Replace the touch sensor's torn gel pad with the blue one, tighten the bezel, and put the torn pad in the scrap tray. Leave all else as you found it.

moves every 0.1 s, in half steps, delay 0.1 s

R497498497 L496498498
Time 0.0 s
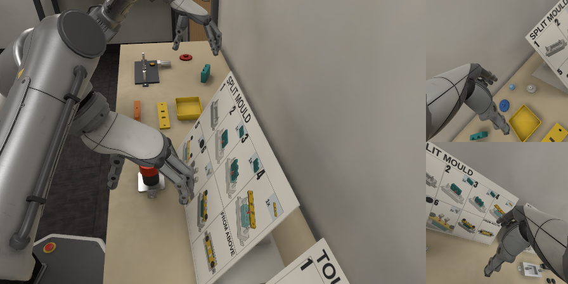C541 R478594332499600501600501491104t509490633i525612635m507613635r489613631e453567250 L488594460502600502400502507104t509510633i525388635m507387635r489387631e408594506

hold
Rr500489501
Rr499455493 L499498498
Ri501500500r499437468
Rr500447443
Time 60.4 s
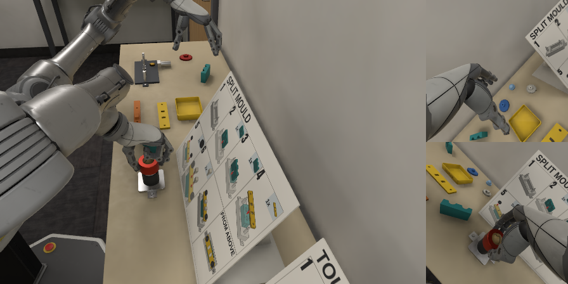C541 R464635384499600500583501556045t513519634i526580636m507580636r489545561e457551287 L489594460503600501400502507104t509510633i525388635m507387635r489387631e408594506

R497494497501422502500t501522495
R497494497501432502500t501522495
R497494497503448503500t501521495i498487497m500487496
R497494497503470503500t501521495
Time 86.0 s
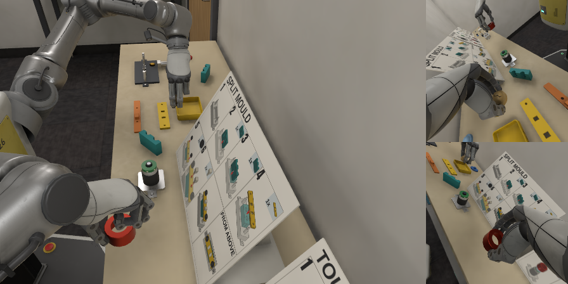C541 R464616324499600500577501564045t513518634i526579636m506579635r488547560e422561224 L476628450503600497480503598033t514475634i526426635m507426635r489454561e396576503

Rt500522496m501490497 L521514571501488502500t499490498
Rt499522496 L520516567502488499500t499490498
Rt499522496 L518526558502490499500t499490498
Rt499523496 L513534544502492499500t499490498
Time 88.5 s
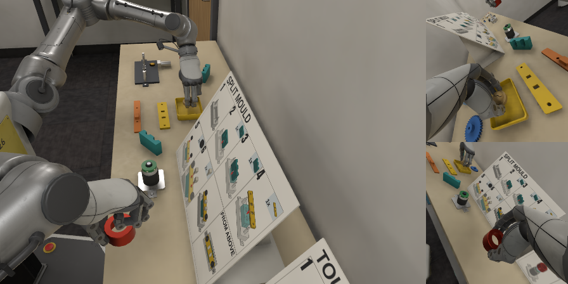C541 R464616324499600500577501564045t513518634i526579636m507579635r488547560e422561224 L482644470503600498469503595033t514475634i526427635m507427635r489454561e396578504

Rt499523495 L497520500t499490498
Rt499523495 L499518498t499490498
Rt499523495 L499514498t499490498
Rt499523495 L499508498t499490498
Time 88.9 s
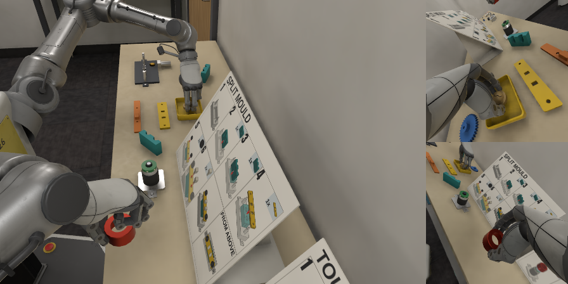C541 R464616324499600500577501564045t513518634i526579636m507579635r488547560e422561224 L482649470503600498469503595033t514475634i526427635m507427635r489454561e397579504

Rt499523495 L499504498t499490498
Rt499523495 L499502498t499490498
Rt499523495 Lt499490498i499505499
Rt500523495 L497498500t499490498
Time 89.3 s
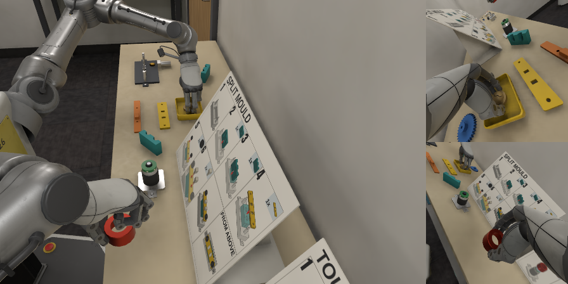C541 R464616324499600500577501564045t513518634i526579636m507579635r488547560e422561224 L482650470503600498469503595033t514475634i526427635m507427635r489454561e397580504

Rt500523495 Lt500490498
Rt500523495 Lt500491498i499504499m500504498
Rt500522495 Lt500496500i500502500m500502500
Rt500522495 Lt500501500i501500500m500500501
Rt500523495 Li500499500m500499500
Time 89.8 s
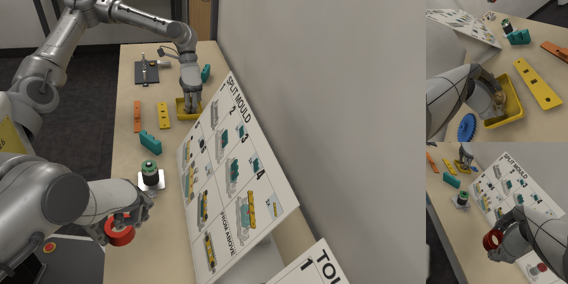C541 R464616324499600500577501564045t513518634i526579636m507579635r488547560e422561224 L482650470503600498469503595034t514476634i527426636m507426636r489454561e397579504

Rt500523496
Rt500523496 Lt500501500i499499500m500499499
Rt500523496m499489497 Lt500502500i500498500m500498500
Rt500523495 Lt499506500i500493500m500493500r500501502
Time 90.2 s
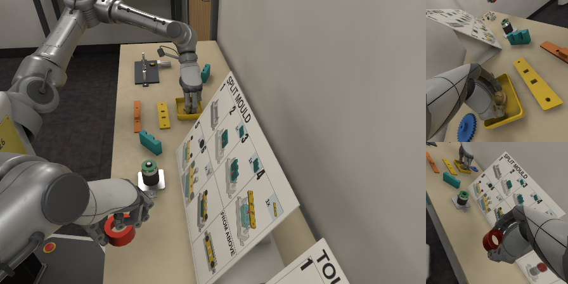C541 R464616324499600500577501564045t513518634i526579636m507579635r488547560e422561224 L482650470503600498469503595037t514478634i526425635m507425635r489454561e397579504

Rt500523495 Lt499504500r500502505
Rt500523495 Lt500502500r500501506
Rt499523495 Lt500499500r500501506
Rt499523495 L499492498r500501505
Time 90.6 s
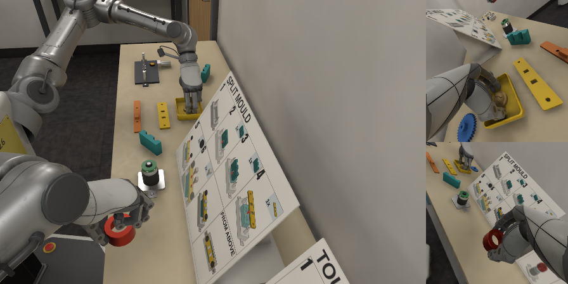C541 R464616324499600500577501564045t513518634i526579636m506579635r488547560e422561224 L482650470503600498469503595047t513481634i526418635m507418635r489455567e397579504

Rt499523495 L499484498r500501504
Rt499523495 L499474498
Rt499523495 L497464497
Rt499523495 L499456498
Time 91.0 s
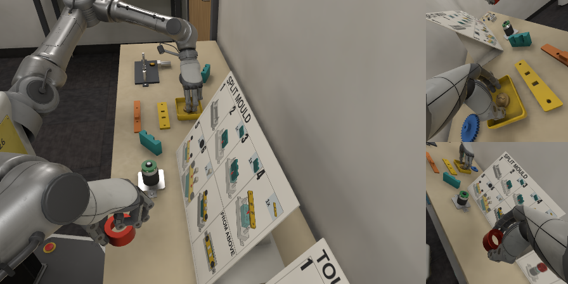C541 R464616324499600500577501564045t513518634i526579636m506579635r488547560e422561224 L482645470503600498469503595047t513481634i526418635m507418635r489456571e396578504

Rt499523495 L502452499
Rt499523495 L502466499
Rt499523495 L499484498
Rt499523495 L499496498
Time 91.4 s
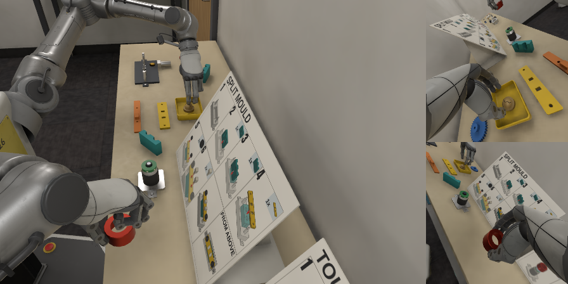C541 R464616324499600500577501564045t513518634i526579636m506579635r488547560e422561224 L483638470503600498469503595047t513481634i526418635m507418635r489456571e396578504

Rt499523495
Rt499523495
Rt499522495
Rt499522495 L503496497500498500500t500502500i499498500m500498500
Rt499523495 L515490493500494500500t499505500i499494500m500494500
Rt499523496i499489498 L532484489500490500500t499506500i500494500m500494500
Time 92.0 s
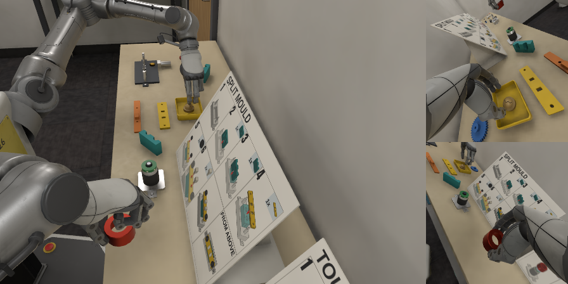C541 R464616324499600500577501564045t513518634i526579636m506579635r488547560e422561224 L484638470503600498467503594051t513482634i525416635m507416635r489456571e397579504

Rt499523496 L553480482500486500500
Rt499523495 L566478479500482500500i500498500m500498500e558538501
Rt499523495 L572482476502480499500
Rt499523495 L573490478502480499500
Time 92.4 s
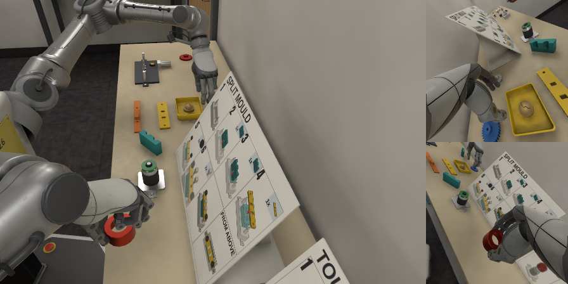C541 R464616324499600500577501564045t513518634i527579636m506579635r488547560e422561224 L498634466502600498456502590059t512487634i525412635m507411635r489456571e408586504

Rt499522495 L573502481502480499500
Rt499522495 L575508481500480497500
Rt498522495 L577510480500478497500
Rt498522495 L573512481500480497500
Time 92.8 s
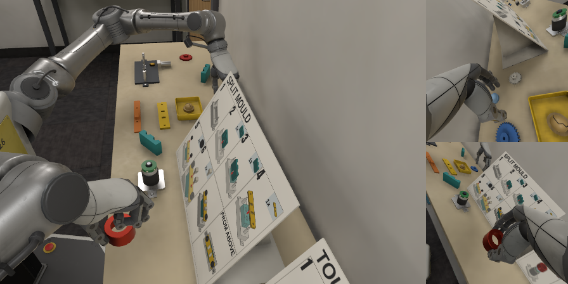C541 R464616324499600500577501564045t513518634i527579636m506579635r488547560e422561224 L514635461502600499443502582059t512487634i525411635m507411635r489456571e422594502

Rt498522496 L560510484502484499500
Rt498522496 L545506485502488499500
Rt498522495 L532502489500490497500e528506487
Rt498523495 L520502493500494497500
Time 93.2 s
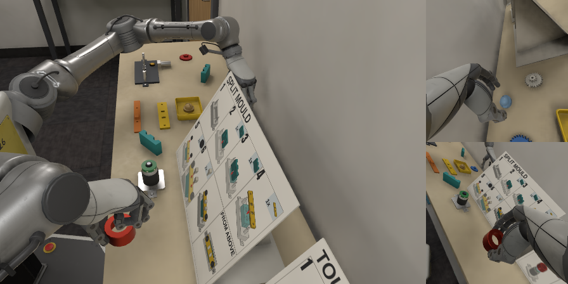C541 R464616324499600500577501564045t513518634i527579636m506579635r488547560e422561224 L525637458502600499435502576059t512487634i525411635m507411635r489456571e431598498

Rt498523495 L507500496
Rt498522495
Rt498522495
Rt498522495
Rt498522496 L499500498
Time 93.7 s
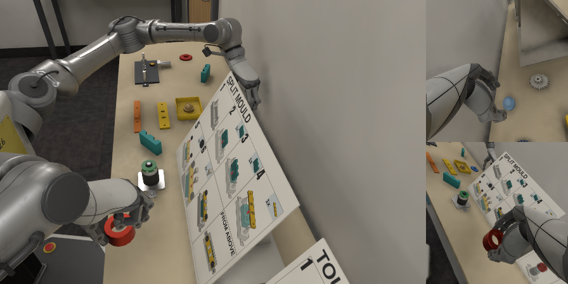C541 R464616324499600500577501564045t513518634i527579636m506579635r488547560e422561224 L526638458503600499435503576059t512487634i525411635m507411635r489456571e431598498

Rt498522496 L499506498
Rt498522496 L499512498
Rt498523495 L500520497
Rt498523495m500490496 L499526496
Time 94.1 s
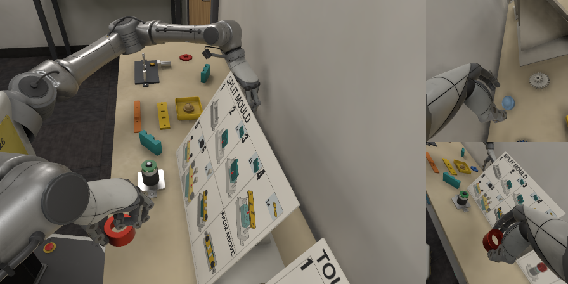C541 R464616324499600500577501564045t513518634i527579636m506579635r488547560e422561224 L526641458503600499435503576059t512487634i525411635m507411635r489456571e432599498

Rt498523495 L497528497
Rt498523496 L499524498
Rt498523496 L497522500
Rt498523495 L497516500
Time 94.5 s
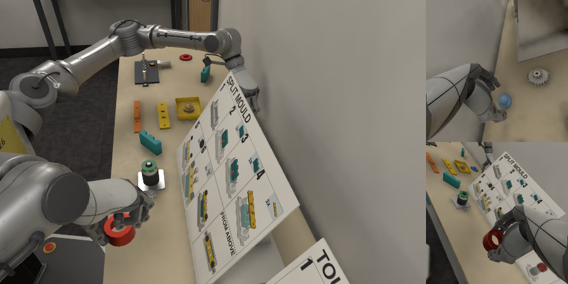C541 R464616324499600500577501564045t513518634i527579636m507579635r488547560e422561224 L526647458503600499435503576059t512487634i525411635m507411635r489456571e431602498

Rt498523495 L499510498
Rt498523495 L499506498
Rt498522495
Rt498522495
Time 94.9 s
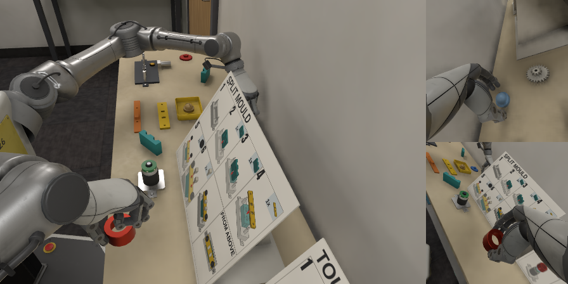C541 R464616324499600500577501564045t513518634i527579636m507579635r488547560e422561224 L527649458503600499435503576059t512487634i525411635m507411635r489456571e431602498

Rt498522495
Rt498522495
Rt498522495i498488497
Rt498522495 L499500498
Rt498523496 L499502498
Rt498523496i498489498 L496502498
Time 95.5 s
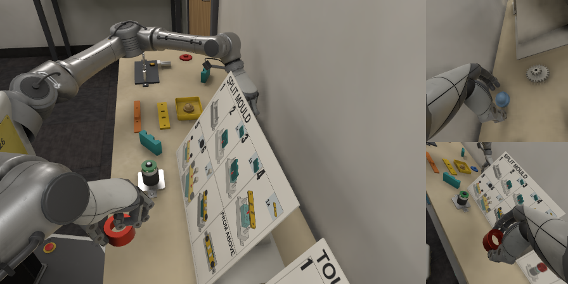C541 R464616324499600500577501564045t513518634i526578635m507579635r488547560e422561224 L527649458503600499435503576059t512487634i525411635m507411635r489456571e431603498

Rt498523496 L496502498
Rt498523496
Rt498523496m500490498 L499502498
Rt498523496
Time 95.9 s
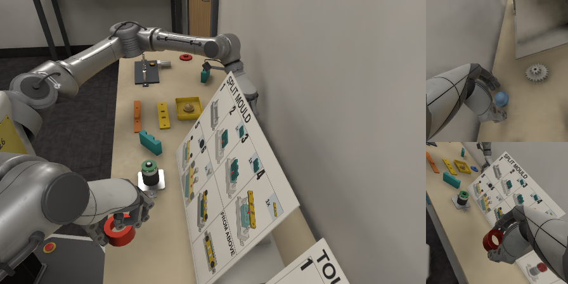C541 R464616324499600500577501564045t513518634i526579635m507579635r488547560e422561224 L526650458503600499435503576059t512487634i525411635m507411635r489456571e431603499

Rt498523495 L499500498
Rt498523495 L499500498
Rt498523496 L497502500
Rt498523496m500490497
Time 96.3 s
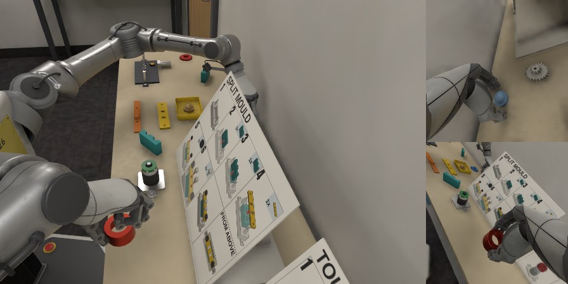C541 R464616324499600500577501564045t513518634i526579636m507579635r488547560e422561224 L526651458503600499435503576059t512487634i525411635m507411635r489456571e431603499

Rt498523495 L499500498
Rt498523495 L499500498
Rt498523495 L499502498
Rt498522495 L499498498
Rt498522495
Rt498522495
Rt498522496
Rt498522496
Rt498522496
Rt498523496 Lt501496500i500503500m500503500
Rt498523496 Lt501495500i500505500m500505500
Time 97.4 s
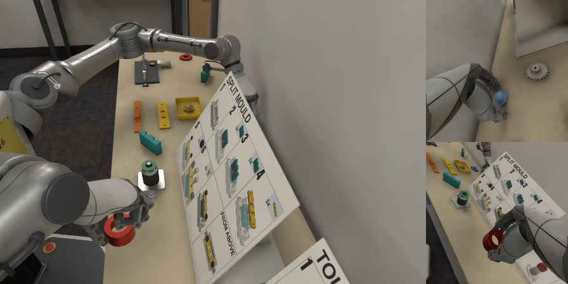C541 R464616324499600500577501564045t513518634i526579636m507579635r488547560e422561224 L527651458503600499435503576059t513486634i525412635m507412635r489456571e431603499

Rt498523496 L496498498t501495500
Rt497523495 Lt501496500i500505500m500505500
Rt497523495 Lt501496500i500505500m500505500
Rt497523495 Lt501496500i500505500m500505500
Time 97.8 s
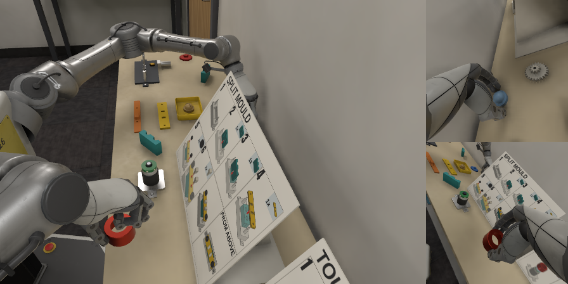C541 R464616324499600500577501564045t513518634i526579636m507579635r488547560e422561224 L526651458503600499435503576047t513481634i525418636m507419635r489456571e431603499

Rt497523495 Lt501496500i500505500m500505500
Rt497522495 Lt501496500i500505500m500505500
Rt497522495 L499498498t501496500i500505500m500505500
Rt497522495 Lt501496500i500505500m500505500
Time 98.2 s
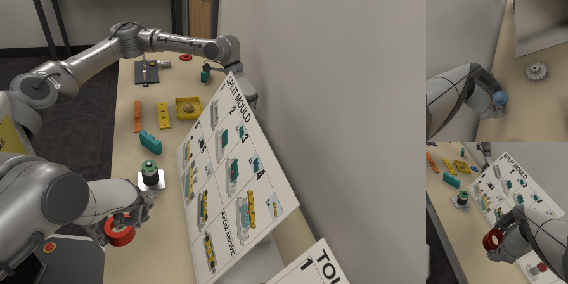C541 R464616324499600500577501564045t513518634i526579636m507579635r488547560e422561224 L526651458503600499435503576037t514477634i525424636m507425635r489456571e431603499

Rt497523496 Lt501496500i500506500m500505500
Rt497522496 Lt500500499i500503500m500499500
Rt497522496 Lt500495499i500502499m500501499
Rt497523495 Lt501490498i499503498m500503498r500500497
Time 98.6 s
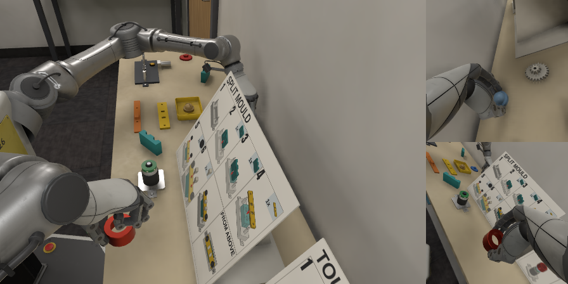C541 R464616324499600500577501564045t513518634i526579636m507579635r488547560e422561224 L526651458503600499435503576035t514477634i526426636m507426635r489456571e431603499

Rt497523495 Lt501488498i499505498m500505498
Rt497523495 L499496498t501490498i499505499m500504499r500500497
Rt497523495 L499494498t501490498r500500497
Rt497522495 L499492498t500491498r500500497
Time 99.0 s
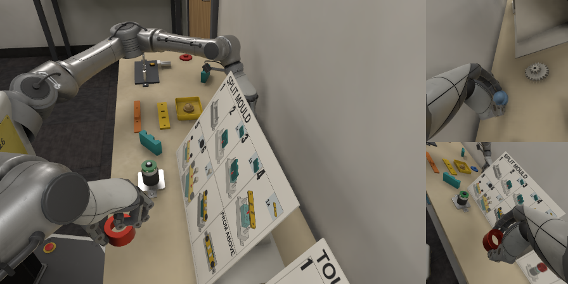C541 R464616324499600500577501564045t513518634i526579636m507579635r488547560e422561224 L527651458503600499435503576033t514475634i525426635m507427635r489456567e431603499

Rt497522495 L499490498t500491499r500499497
Rt497522495 L497486500t500491499i500506499m500504499r500499497
Rt497522496 L497482500
Rt497522496 L499476498t500492498i500505499m500504499r500499497
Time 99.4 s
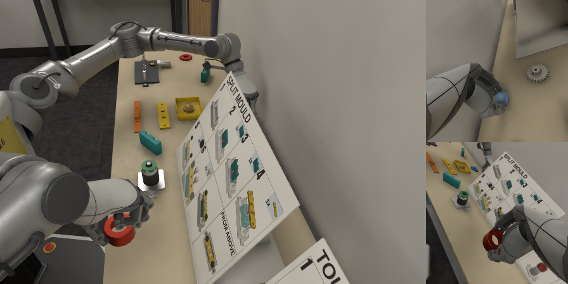C541 R464616324499600500577501564045t513518634i526579636m507579635r488547560e422561224 L527648458503600499435503576028t515472634i526428635m507429635r489455563e431602499

Rt497522496 L499472498t500493498
Rt497523496 L497470497t500494499i499504500m500503500r500499498
Rt497523496 L497472497t500494499r500499500
Rt497523495 L499478498t500494499
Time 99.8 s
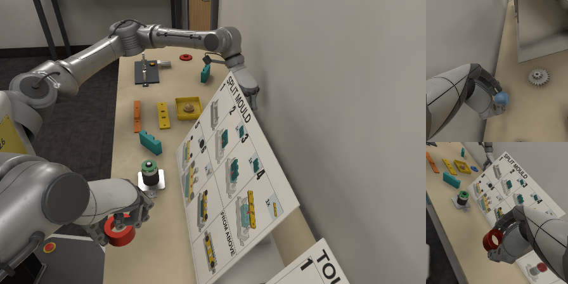C541 R464616324499600500577501564045t513518634i526579636m507579635r488547560e422561224 L526643458503600499435503576028t515473634i526428636m507429635r489454561e432601498

Rt497523495 L497488500r500500501
Rt497523495
Rt497522495
Rt497522495
Rt497522495 L496492498
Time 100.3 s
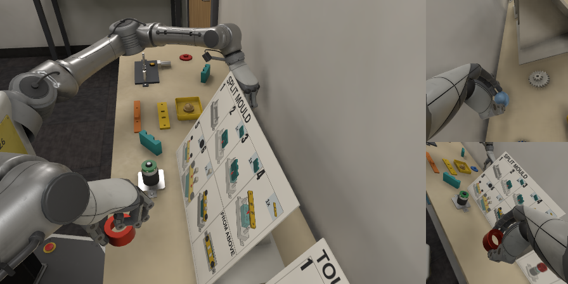C541 R464616324499600500577501564045t513518634i526579636m507579635r488547560e422561224 L526642458503600499435503576028t515473634i526428636m507429635r489454562e431600498

Rt497522495 L486482499500502500500
Rt497522496 L473470499500506500500
Rt497522496 L460458499500508500500
Rt497522496 L453454500500510500500
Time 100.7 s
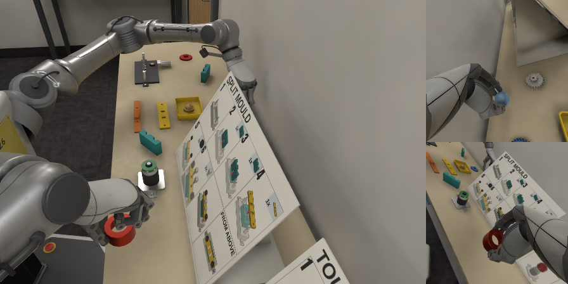C541 R464616324499600500577501564045t513518634i526579636m507579635r488547560e422561224 L522636458503600499437503578028t515473634i526428636m507429635r489454562e428597500

Rt496523496 L448458494500514500500t501492499i499504499m500503499
Rt496523496 L446466488500516500500t501491498i499505498r500500499
Rt496523495 L442472484500516500500t501490498m500504498
Rt496523495 L439478481500518503500t501491498
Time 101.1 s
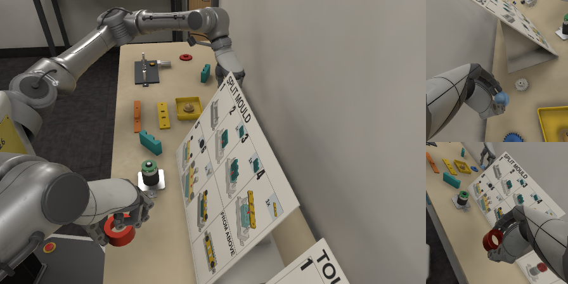C541 R464616324499600500577501564045t513518634i526579636m507579635r488547560e422561224 L511629456504600499446503584028t515472634i525428635m507429635r489454561e420592502

Rt496523495 L438480479500518503500t501491498
Rt496522495 L437482478498520501500t501491498r500499499
Rt496522495 L437482478498520501500
Rt496522495 L437482478498518501500
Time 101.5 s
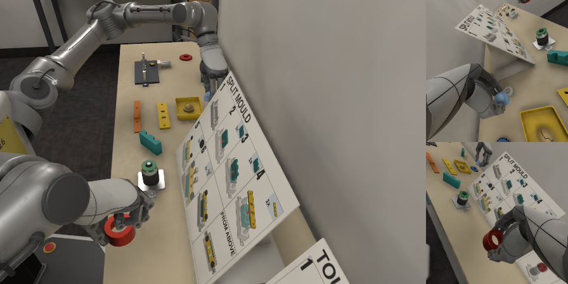C541 R464616324499600500577501564045t513518634i526579636m507579635r488547560e422561224 L498626452503600499458503591028t515473634i525428635m507429635r489453560e413588504

Rt496522495 L437484478498518501500
Rt496522495 L437484478498520501500
Rt496522495 L438482476500520500500
Rt496522496 L440482475501518502500
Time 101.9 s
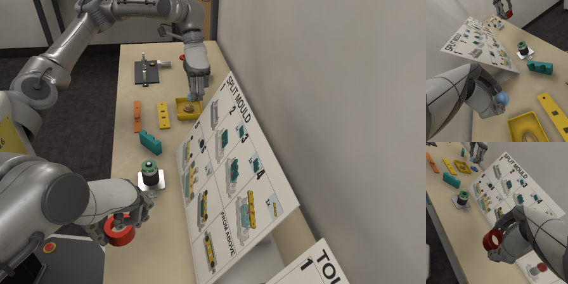C541 R464616324499600500577501564045t513518634i526579636m507579635r488547560e422561224 L485623448503600498471503596028t515473634i525428635m507429635r489453560e404582504

Rt496522496 L444486471500518503500
Rt496522496 L452488462500518503500
Rt496523496 L464494452501514502500
Rt496523495 L472498442503510500500
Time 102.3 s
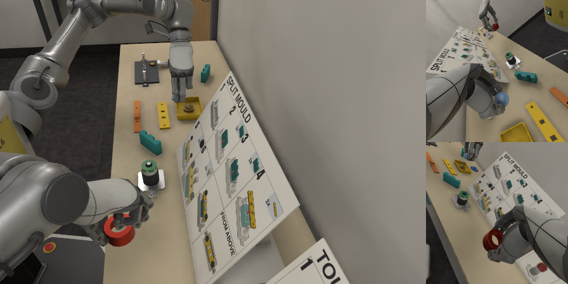C541 R464616324499600500577501564045t513518634i526579636m507579635r488547560e422561224 L476621441502600499483501599028t515473634i525428635m507429635r489453560e402580504

Rt496523495 L478498437503510500500e536514496
Rt496523495 L481498435504510502500
Rt496522495 L483498433504510502500
Rt496522495 L481500435501508502500
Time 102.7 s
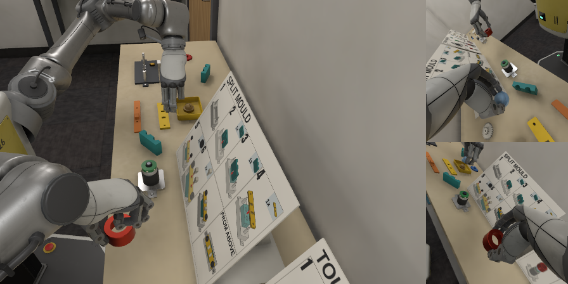C541 R464616324499600500577501564045t513518634i526579636m507579635r488547560e422561224 L472620428502600503490498599028t515473634i525428635m507429635r489453560e411583503

Rt496522495 L481500435501508502500
Rt496522495 L481500435503510500500
Rt496522496 L483500433503510500500
Rt496522496 L483500433503510500500
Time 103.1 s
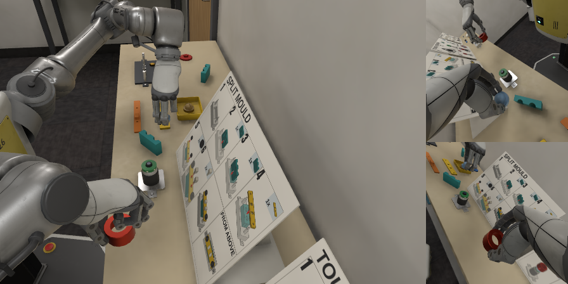C541 R464616324499600500577501564045t513518634i526579636m507579635r488547560e422561224 L469621414501600505497495600028t515473634i525428635m507429635r489453560e424588500

Rt496522496 L483500433503510500500
Rt496523495 L481500435503510500500
Rt496523495 L483502436503508500500
Rt496523495 L484508438503508500500
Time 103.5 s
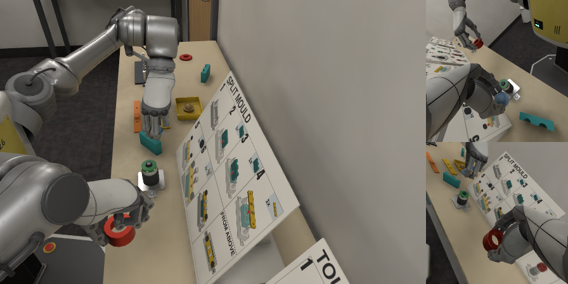C541 R464616323499600500577501564045t513518634i526579636m507579635r488547560e422561224 L466621400501600508504492600028t515472634i525428635m507429635r489453560e438591493

Rt496523495 L485516439
Rt496522495 L489520447500504500500e544508468
Rt496522495 L491522458
Rt496522495 L493518470
